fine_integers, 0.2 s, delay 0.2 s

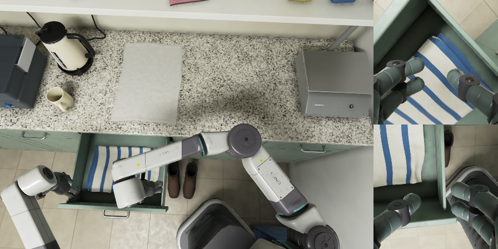R 518 16 994, 0 -15 -99, -70 -70 10, 32, tips 0 -25 145, 12 24 147, -12 24 147. L 754 272 929, -2 6 -100, 100 -7 -3, 24, tips 0 21 146, 12 -20 147, -12 -20 146. Camera 414 -78 1854, 22 -21 -95, -67 -74 1
51790,1551,99383,27759,-11433,931,3191,0,-2489,14547,1152,2397,14670,-1152,2427,14699,75398,27219,92923,-22493,-21024,-404,2354,0,2080,14561,1151,-2006,14652,-1152,-1962,14633

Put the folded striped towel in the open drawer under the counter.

51800,1529,99380,27757,-11434,929,3223,0,-2486,14552,1151,2403,14626,-1151,2419,14705,75217,27243,90696,-12276,-28783,231,2390,0,2111,14570,1152,-2042,14662,-1151,-1997,14644
